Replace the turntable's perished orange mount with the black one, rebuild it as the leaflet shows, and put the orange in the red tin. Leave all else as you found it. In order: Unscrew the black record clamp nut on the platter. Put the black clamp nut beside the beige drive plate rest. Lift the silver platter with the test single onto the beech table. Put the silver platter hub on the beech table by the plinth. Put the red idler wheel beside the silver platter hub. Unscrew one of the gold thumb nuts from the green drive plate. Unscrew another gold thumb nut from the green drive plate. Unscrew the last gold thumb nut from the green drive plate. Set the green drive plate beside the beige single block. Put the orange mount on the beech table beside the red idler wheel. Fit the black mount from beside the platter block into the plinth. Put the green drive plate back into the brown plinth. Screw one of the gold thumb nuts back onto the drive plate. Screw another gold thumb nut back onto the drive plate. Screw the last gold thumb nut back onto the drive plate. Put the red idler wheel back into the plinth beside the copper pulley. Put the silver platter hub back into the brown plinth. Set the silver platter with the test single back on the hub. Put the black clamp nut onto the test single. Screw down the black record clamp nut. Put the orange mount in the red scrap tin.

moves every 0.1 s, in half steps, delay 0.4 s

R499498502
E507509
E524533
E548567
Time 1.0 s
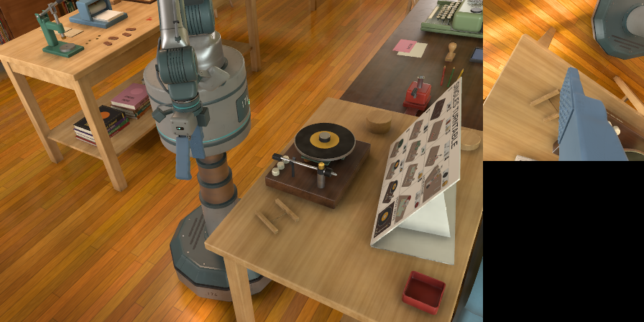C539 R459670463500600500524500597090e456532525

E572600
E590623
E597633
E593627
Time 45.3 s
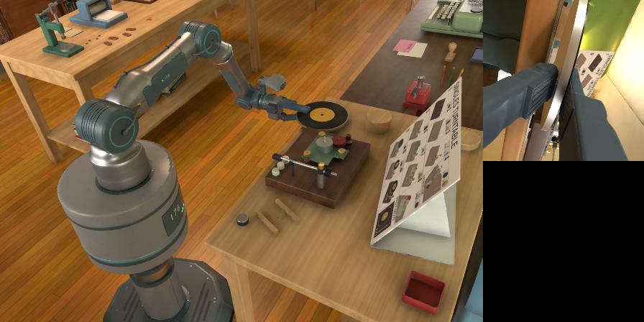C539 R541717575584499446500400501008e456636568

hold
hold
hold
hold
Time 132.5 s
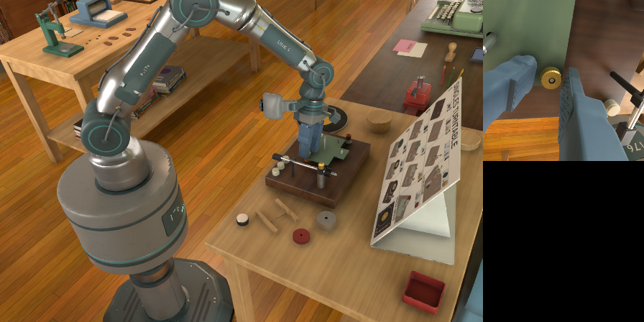C539 R529706501483597484429476434028e467583500

R499502512502624501500
R502502510501622503500
R503502509502622502500
R506502508502622502500
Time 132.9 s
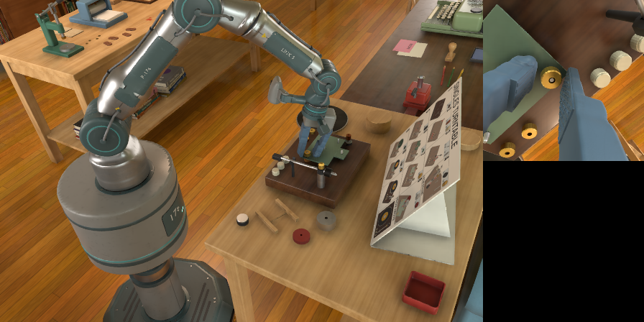C539 R528706504477597503404477514028e469584495

R507502504502622501500
R510502501502622499500
R509502498501624499500
R508502496501622498500
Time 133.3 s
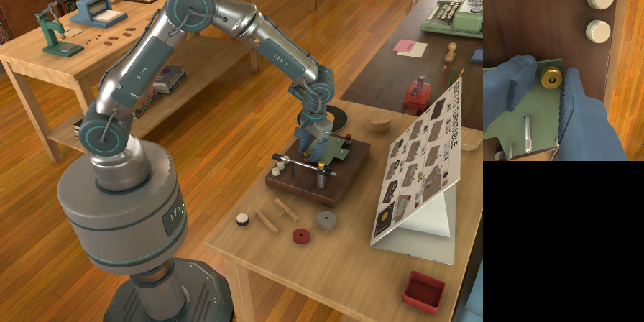C539 R531706507490597521460477589028e465580490

R507502494503612499500
R508498491500602498500
R506496490500594498500
R504496489500586498500
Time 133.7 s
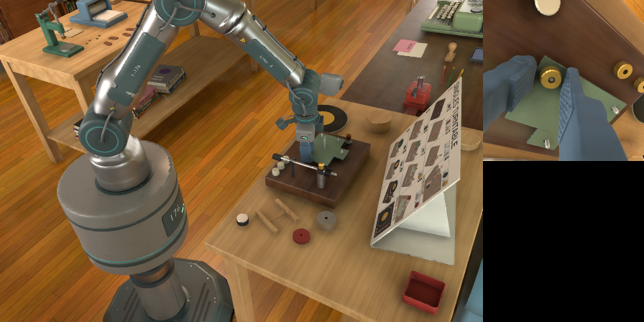C539 R533707507508597522534476591029e461577490

R501500491500580500500
R499502491498580501500
R500502490497580500500
R498502490499580499500
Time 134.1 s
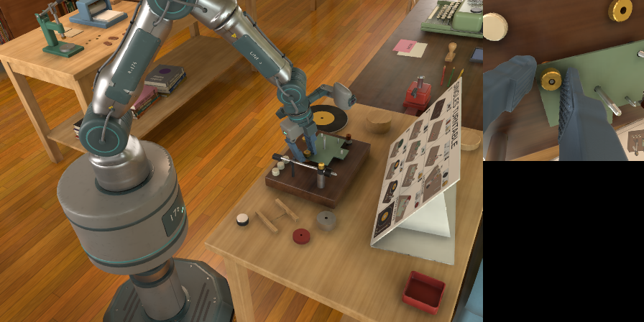C539 R535706504523597510590475537029e457573493

R495502489498582499503
R494500490500590500503
R493500489498596499492
R491500493498568500500
